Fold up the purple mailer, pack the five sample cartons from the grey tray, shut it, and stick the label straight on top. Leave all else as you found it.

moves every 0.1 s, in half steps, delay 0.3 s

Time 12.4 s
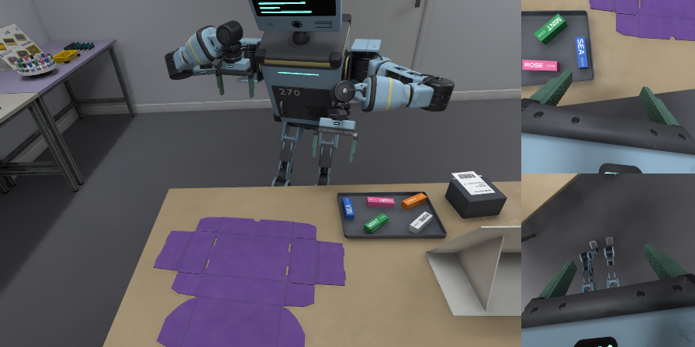C537 R472625540501600500406501534110e414605577 L552660478483587453406500534110e637620508

R536500512509510481500e499498501
R541498514511514480500e497500500
R547496517514516477500e497502500
R553490520516518471500e499502501
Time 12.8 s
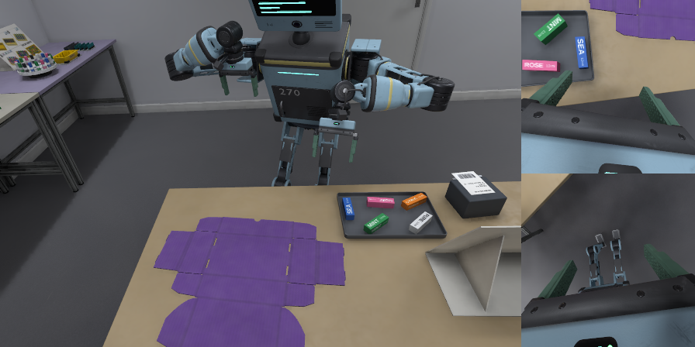C537 R477625541510599503408508538110e413606576 L552660478483587453406500534110e637620508

R557484524520522470500e496502502
R560480527526524467500e499504501
R562474531530524465500e497506503
R560468535537526464500e493510507
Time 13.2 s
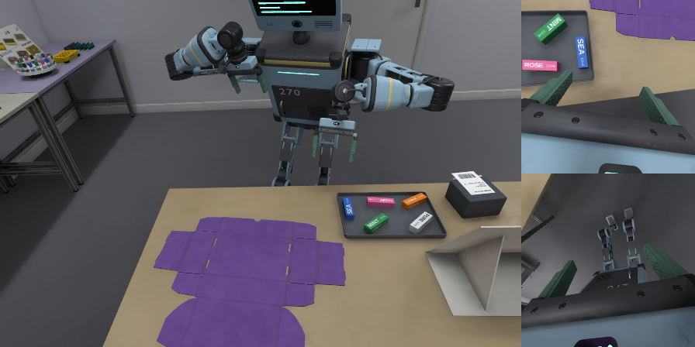C537 R488624545528595511416519550110e413606577 L552660478483587453406500534110e637619508

R558464538543526461500e490518510
R551458540547524459500e486528515
R545450540551522460500e486530515 L500500500
R541444536557522460500e486530517
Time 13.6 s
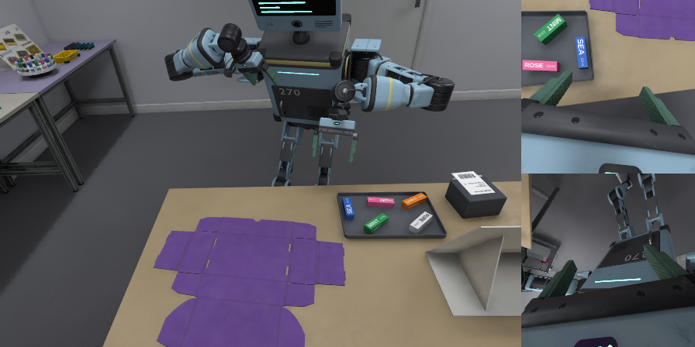C537 R501619552554580524433524571110e413607577 L552660478483587453406500534110e637619508

R532436527564524462500e485536519
R525430518570524461500e484534523
R514428505575524461500e484538526
R505424491581524464500e484536529
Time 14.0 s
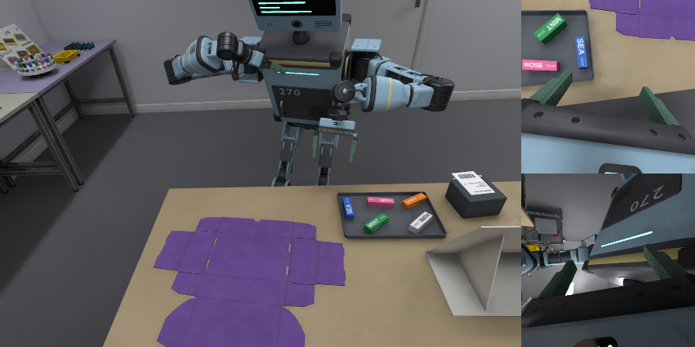C537 R512608560580548537454509588110e410613581 L552660478483587453406500534110e638619508

R499428472587524467500e487530529
R496436449584526470500e489528523
R494448428579528473500e495524514
R491460411570530476500e499524504
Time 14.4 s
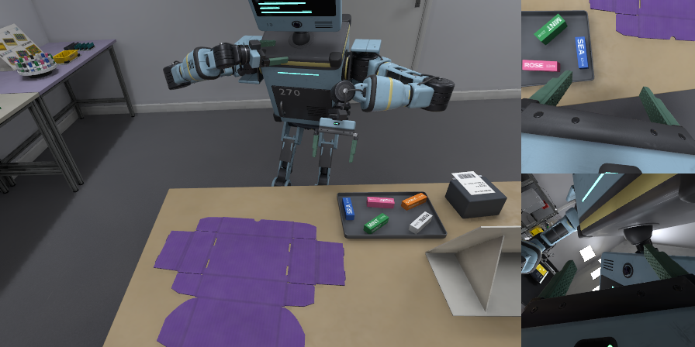C537 R515592562594502534468467589110e406620586 L552660478483587453406500534110e638620508

R486468401566532477500e503516500
R480480396566532477500e503518497
R472488396566530474500e504518496
R463500396567528473500e504520496
